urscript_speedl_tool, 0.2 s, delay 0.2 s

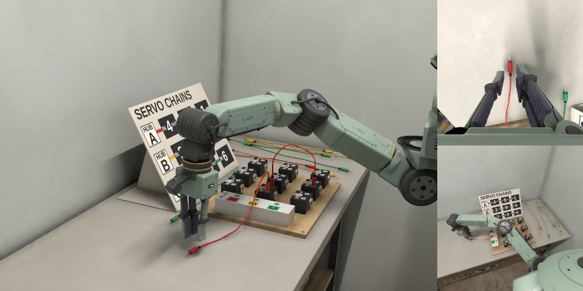R -32 550 1092, 0 100 0, -75 0 66, 22. Base. Camera 604, 1 30 95, 100 -3 0

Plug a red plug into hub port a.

speedl(in_tool([0.001, 0.002, 0.056, 0.00, 0.00, -0.03]), a=5)
rq_move(207)
set_base([0.000, 0.000, 0.00])
